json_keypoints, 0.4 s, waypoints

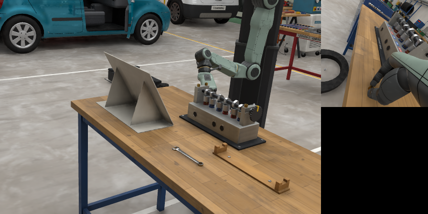R 415 -211 880, 0 0 -100, 92 39 0, 0, tips 19 43 149, 21 69 151, 8 52 79, -14 49 71. Base. Camera 2314 -58 1549, -92 -20 -35, -23 97 7
{"arm": {"points": [414.8, -211.1, 1000.2, 406.2, -215.1, 880.2, 424.6, -207.3, 880.2], "thumb": [18.7, 42.8, 148.9], "index": [21.5, 69.1, 150.7], "middle": [8.2, 52.5, 78.9], "ring": [-13.7, 49.4, 71.1]}, "base": [0.0, 0.0, 0.000]}

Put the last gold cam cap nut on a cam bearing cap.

{"arm": {"points": [419.0, -207.8, 1020.9, 410.2, -211.9, 900.8, 428.7, -204.0, 900.9], "thumb": [21.7, 59.8, 142.9], "index": [24.5, 53.6, 144.6], "middle": [8.2, 53.9, 76.2], "ring": [-13.7, 51.3, 67.7]}, "base": [0.1, 0.0, -0.001]}
